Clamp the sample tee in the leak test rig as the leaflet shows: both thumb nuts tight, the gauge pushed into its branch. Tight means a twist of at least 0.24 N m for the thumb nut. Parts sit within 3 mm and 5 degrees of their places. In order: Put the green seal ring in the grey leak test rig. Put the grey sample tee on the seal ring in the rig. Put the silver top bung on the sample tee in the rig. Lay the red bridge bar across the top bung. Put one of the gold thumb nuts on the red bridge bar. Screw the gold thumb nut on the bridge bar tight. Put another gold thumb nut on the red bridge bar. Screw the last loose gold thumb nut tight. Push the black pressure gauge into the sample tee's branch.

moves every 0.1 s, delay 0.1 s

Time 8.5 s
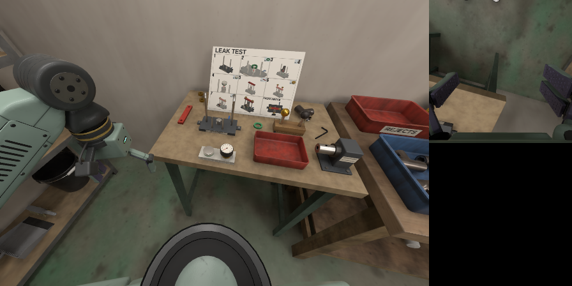C548 R443588302500600500401500488120e411569229 E493547

hold
E490502
E466508
E432516
E400523
E379528
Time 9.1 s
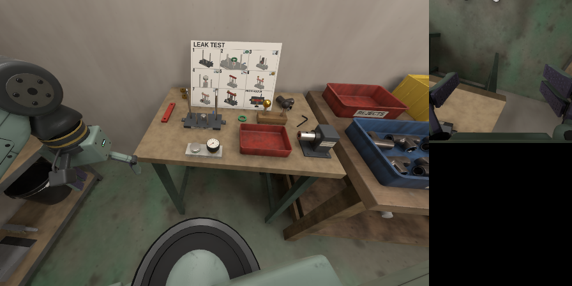C550 R432587292500600500404500471120e412568214 E484549

E375529
E388526
E418519
hold
hold
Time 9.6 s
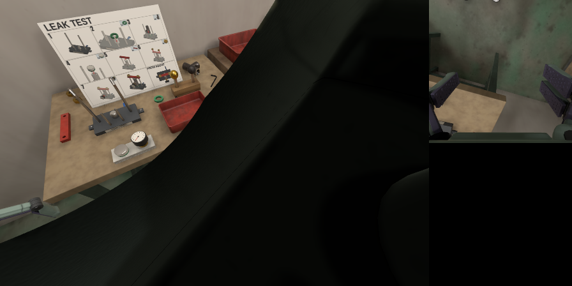C558 R409585246500600500435500424120e434565170 E451557

hold
hold
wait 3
E507497
E530488
E562475
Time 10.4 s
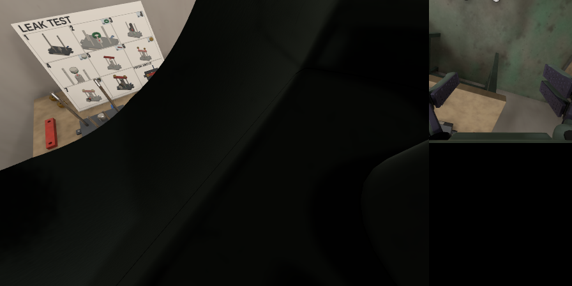C558 R408585243500600500438500422120e436565168 E449557

E593462
E609455
E604457
E579467
hold
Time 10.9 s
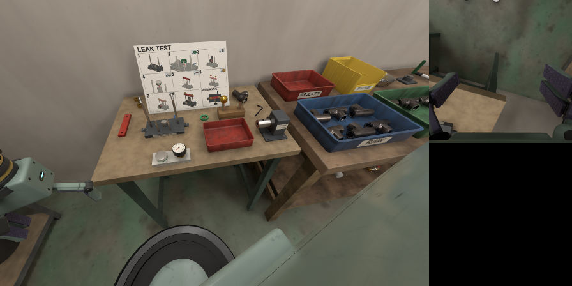C548 R422588279500600500411500455120e416569199 E474547

hold
hold
hold
hold
hold
hold
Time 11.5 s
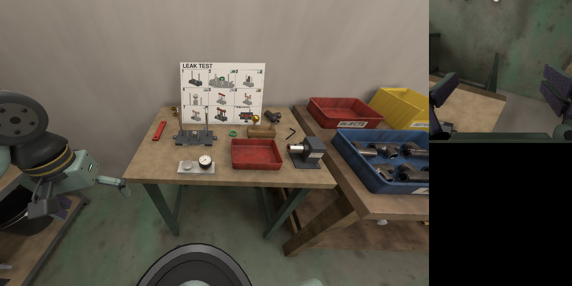C544 R431590290500600500405500470120e412570212 E483543

R505500504500501500460e502489499
R511500508500502500460e504478499
R518500513500502500460e507465501
R522500517500503500460e509458504
R526500521500504500460e507460512
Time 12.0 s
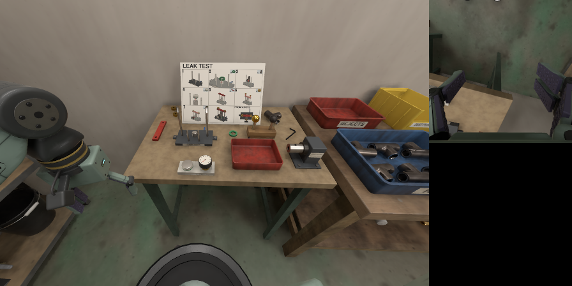C544 R438590295500600499404499473097e415557213 E483543

R530499523501504500500e502472522
R531500524501504499500e497483530
R531500525501504499500e493493537
R531500525500504499500e493495540
R530500524500504500500
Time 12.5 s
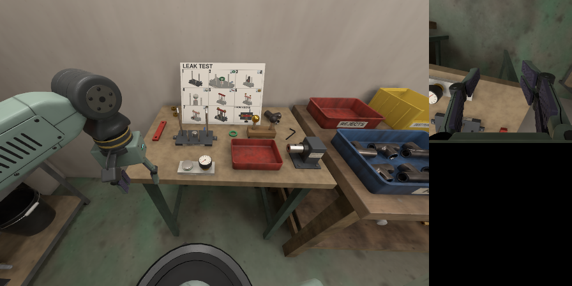C544 R452590307500600500402500480066e414548225 E483543

R531500524501505500500
R530500523501505500500
R530500524500504499500
R530500524500504499500e501502545
R532500524501504500500e503503547
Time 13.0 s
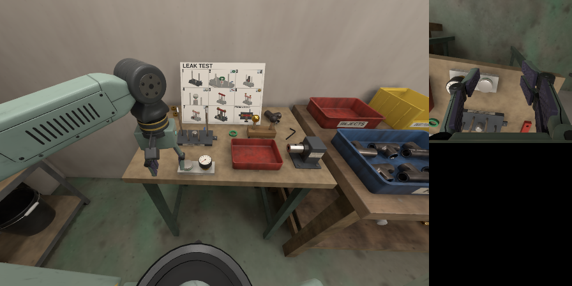C544 R468590319500600499401500488066e414542246 E483543

R531500524501504500500e507499543
R531500524500504500500e508504546
R530500524500505499500e509508545
R530501525501505499500e513503541
R530501524501504500500
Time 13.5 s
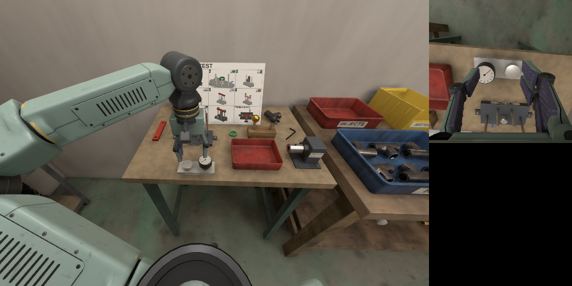C544 R485590332500600499400500496066e418544271 E483543

R529500521501504500500
R525499519501503500500
R519499515500502500500
R514500511500502500500
R508500506
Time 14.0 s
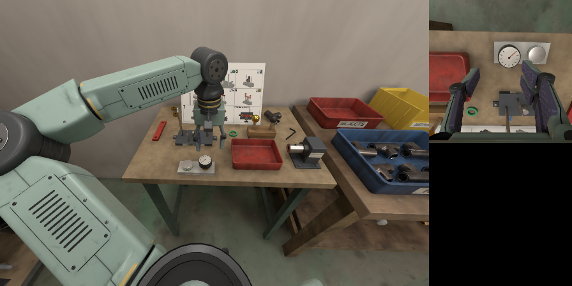C544 R498590342499600499400499502066e426542288 E483543

hold
hold
hold
R504501505e501508508
R509502511e504515518
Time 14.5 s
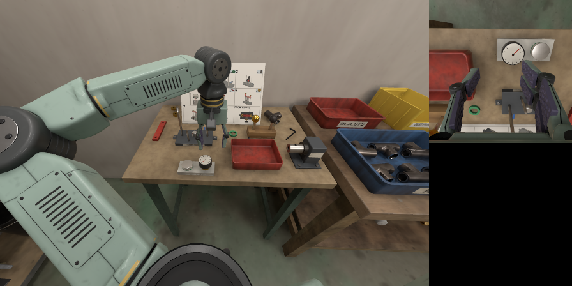C544 R499590343499600500400499502066e428542290 E483543

R514504517
R518504521
R521504525
R523505528501500499500
R524506529
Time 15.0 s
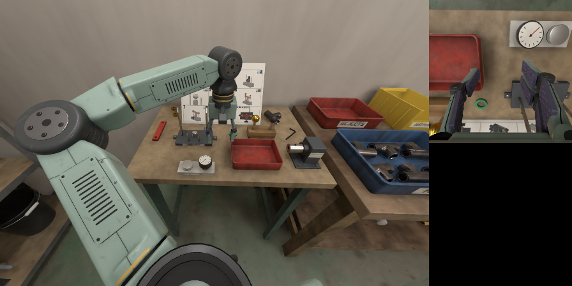C544 R508592354500600499400500502066e435546301 E483543

R524506529
R523506529
R520507531
R516508533
R513510534
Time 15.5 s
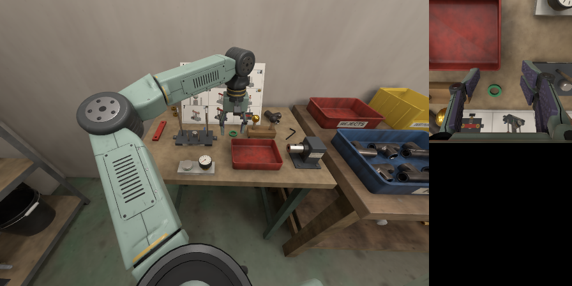C544 R520595370500600499400500502066e448548314 E483543

R509511535
R506512536
R504512534
R503511529
R502509523
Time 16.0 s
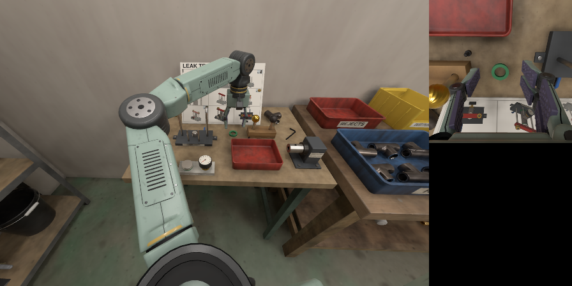C544 R524601388500600499400500502066e461553323 E483543

R501506516
R500503509
hold
hold
hold
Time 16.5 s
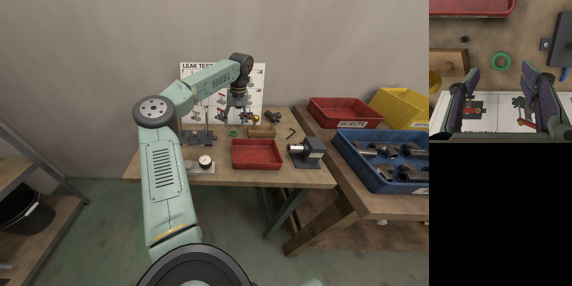C544 R524603394500600500400500502066e466555326 E483543

R500504500500501500490
R500508500
R500514499
R500518499
R500519499501500500500
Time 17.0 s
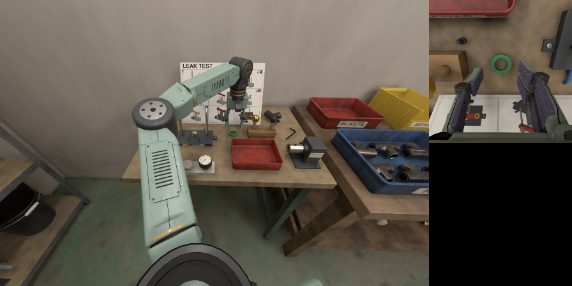C544 R524609394500600500400500503056e464558326 E483543

R500518499
R500515499
R501512499
R500506500
hold
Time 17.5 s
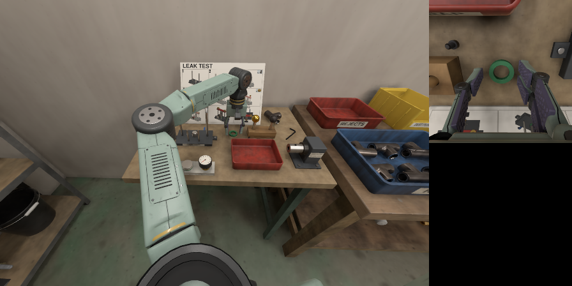C544 R524616393500600501400500503056e463561326 E483543

hold
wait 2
R500501500500500501500
R500502500
R501503500
hold
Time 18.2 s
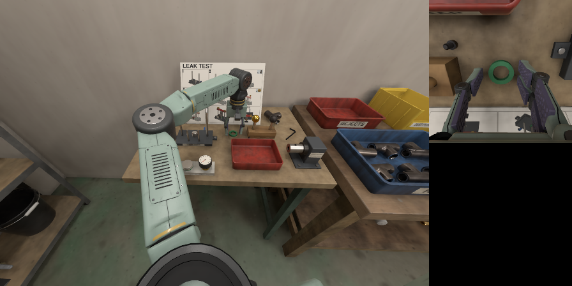C544 R524616393500600501400500503056e463561327 E483543

R501502500
R500502500
R500503500
R500502500499499500500
R500502499
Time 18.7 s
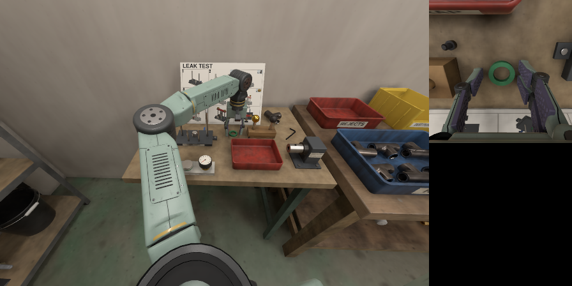C544 R524618393500600501400499503056e463562327 E483543

R501502500
R500503500
R500503500
R500500500
hold
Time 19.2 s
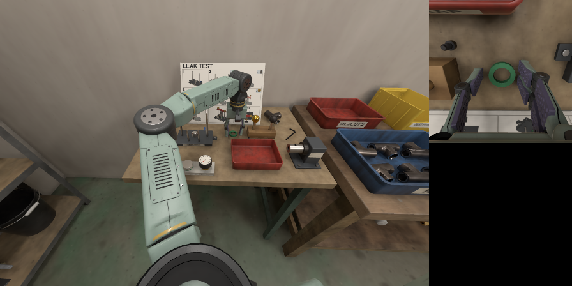C544 R524618393500600500400500503056e463562327 E483543

hold
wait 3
R499500501500500500478
R498500502
R498500502
hold
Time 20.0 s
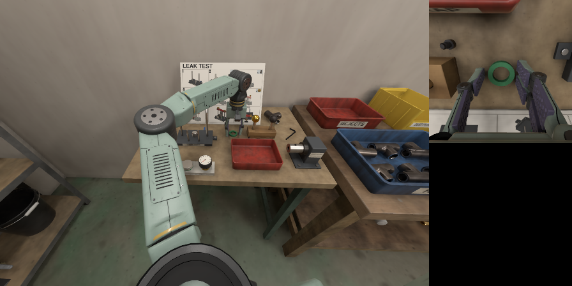C544 R524618394500600500400500503048e463562327 E483543

hold
hold
hold
R500500500500500500493
R500500500500500500504
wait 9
R500494500
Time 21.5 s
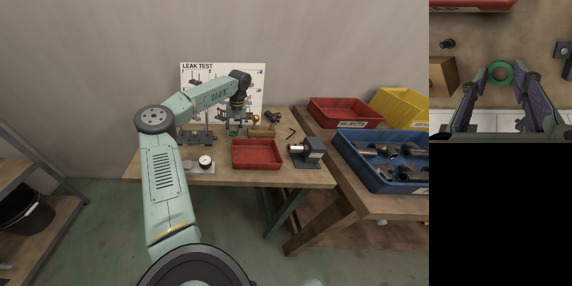C544 R524618394500600500400500503040e463562327 E483543

R500485500
R499475499
R498470499
R494464498
R491462497
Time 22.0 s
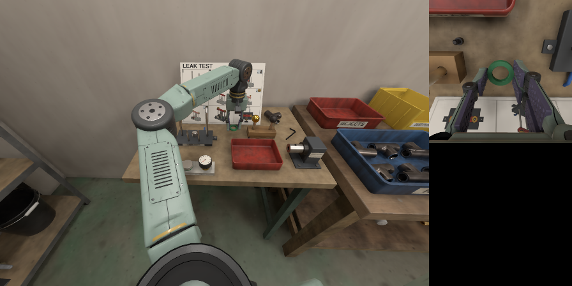C544 R523607394500600500400500503040e464558326 E483543

R489461496
R489460496
R488460496
R487461496
R484462497
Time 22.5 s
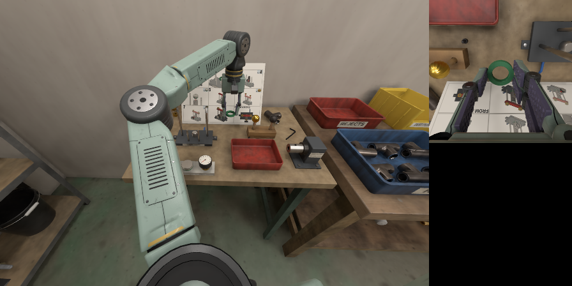C544 R517585391500600500400500502040e464548323 E483543

R481465497
R474472496
R467479495
R461490495
R459496495
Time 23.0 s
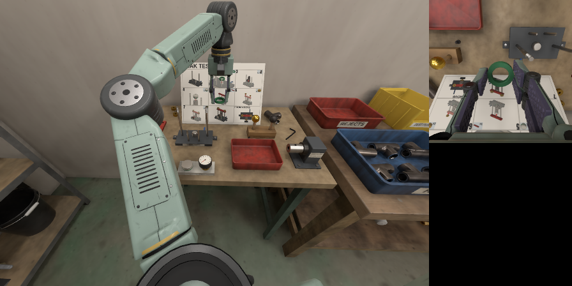C544 R504570389500600500400500503040e461541318 E483543

R460500495
R460502494
R462509495
R466518496
R475528498
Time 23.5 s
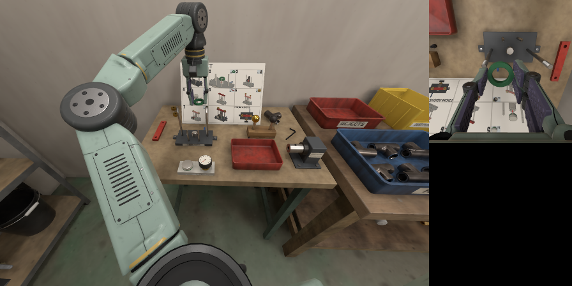C544 R483572386500600500400500503040e448542311 E483543

R486535499
R494539499
R498541500
R500538500e490514498
R500533500
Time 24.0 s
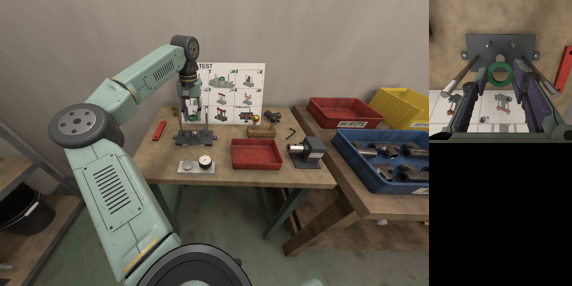C544 R477592386500600500400500503040e438551308 E483543

R500526500
R500519500
R500510500
hold
hold
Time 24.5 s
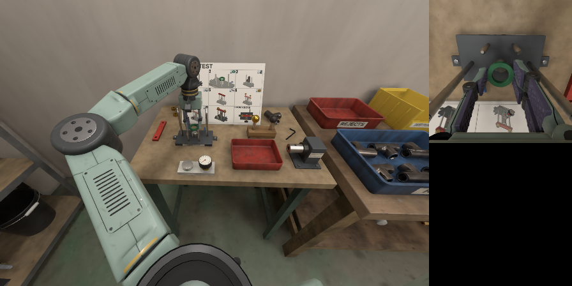C544 R477602386500600500400500503040e435556307 E483543

hold
R500501500
R499503500
R499505500
R500506500
R500506499
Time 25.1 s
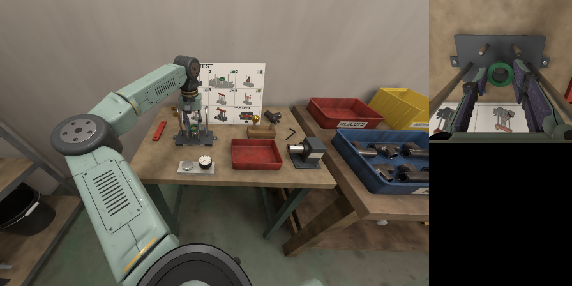C544 R477604386500600500400500503040e435557307 E483543

R500505499
R500505500
R500506500
R500506499
R500505499
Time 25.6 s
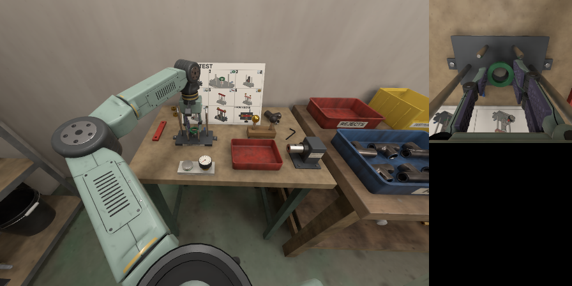C544 R477607386500600500400500502040e434558307 E483543

R500505500
R500506500
R500506500
R500505500
R500506500
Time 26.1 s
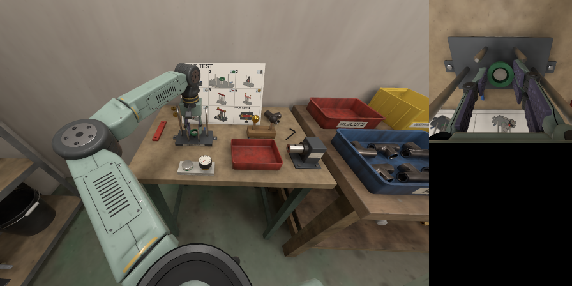C544 R477610385500600500400500503040e434560307 E483543

R500506500
R499505500
R499505500
R499506500
R500506500
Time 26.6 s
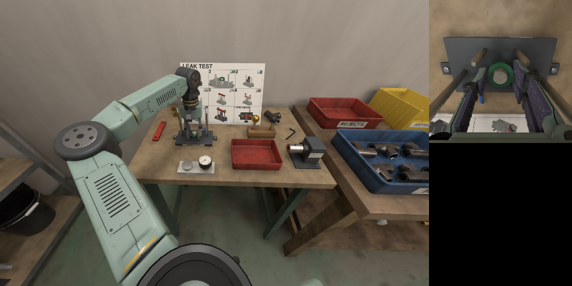C544 R477613386500600500400500503040e433561307 E483543

R500505500
hold
hold
R500500500
hold
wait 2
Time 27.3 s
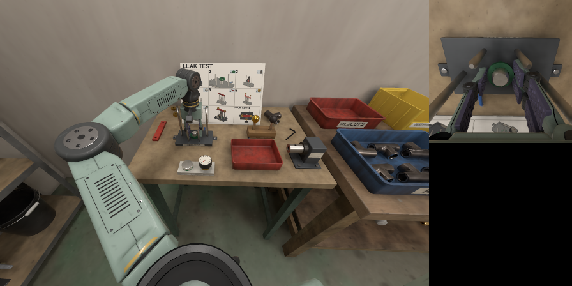C544 R477614386500600500400500503040e433562307 E483543

R500500500500500500515
R500500500500500500514
hold
hold
hold
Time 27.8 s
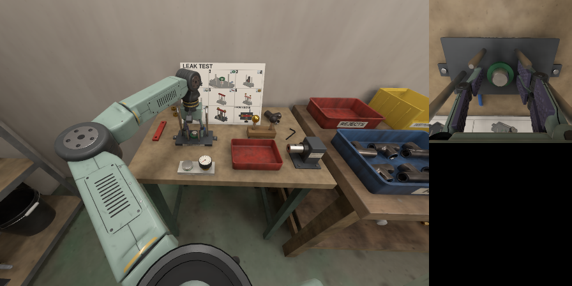C544 R477614386500600500400500502054e433562307 E483543

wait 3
R500493500
R499485499
R500475499
R500468500
R500460501
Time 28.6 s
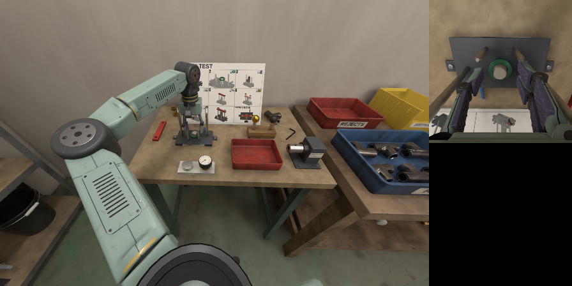C544 R477606385500600500400500502054e434559307 E483543

R500457500
R500454500
R499455501
R499460501
R500464500
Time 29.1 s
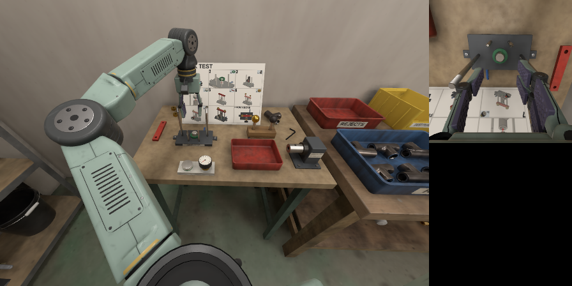C544 R477583386500600500400500503054e439548307 E483543

R501470500
R501479500
R500490500
hold
R500500500
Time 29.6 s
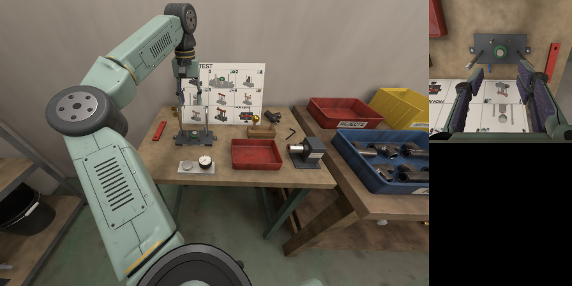C544 R477572386500600500400500503054e444542308 E483543

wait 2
B500497499
B501493498
B501487496
B502481495
B502477494
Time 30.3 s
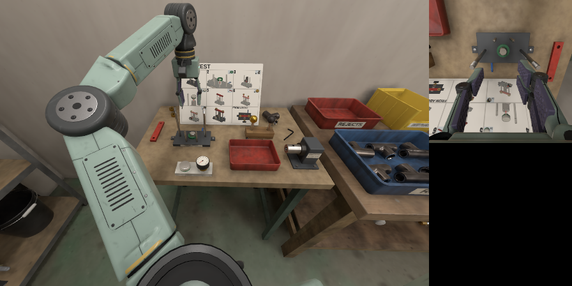C544 R477572386500600500400500502054e444542308 E483543

B502473493
B502469491
B503464490
B503461489
B503459488
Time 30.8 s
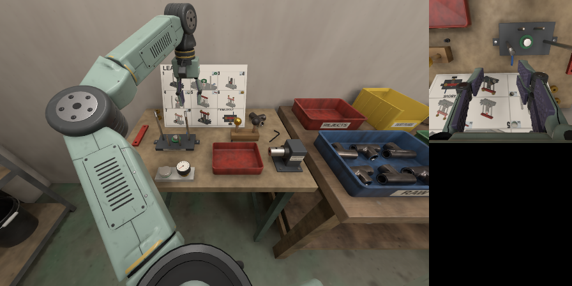C544 R477572386500600500400500502054e446542309 E483543

B503458488
B503457488
B503456488
B503456488
B503457488
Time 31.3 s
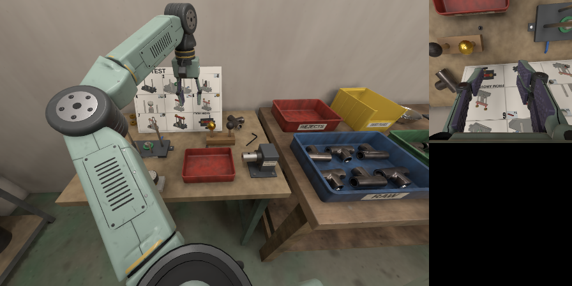C544 R477572386500600500400500502054e444542308 E483543

B503459488
B503461489
B503465490
B503469491
B502473492
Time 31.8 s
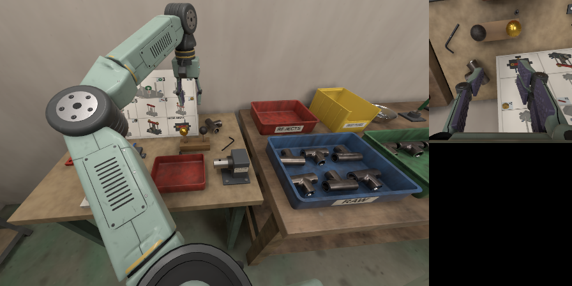C544 R477572385500600500400500503054e444542308 E483543

B502478494
B501482495
B501487497
B501493498
hold
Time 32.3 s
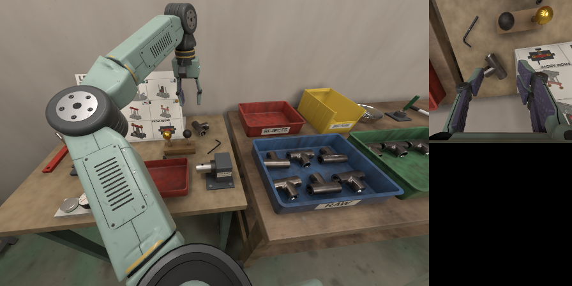C544 R477572385500600500400500502054e444542308 E483543

hold
hold
hold
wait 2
E506499
E527498
